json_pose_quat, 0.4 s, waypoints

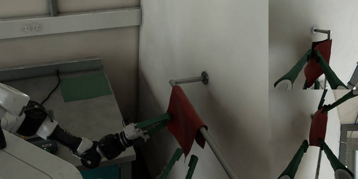R 541 -298 1119, 75 -8 66, -34 81 48, 39. L 660 -179 1139, 51 -69 51, -53 21 82, 6. Camera -129 -471 1878, 70 39 -59, 49 -87 2
{"right": {"position": [0.541, -0.298, 1.119], "rotation": [0.872, 0.159, 0.379, 0.264], "gripper": 0.039}, "left": {"position": [0.660, -0.179, 1.139], "rotation": [0.772, 0.491, 0.080, 0.395], "gripper": 0.006}}

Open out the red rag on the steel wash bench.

{"right": {"position": [0.545, -0.291, 1.120], "rotation": [0.871, 0.159, 0.378, 0.270], "gripper": 0.001}, "left": {"gripper": 0.005}}
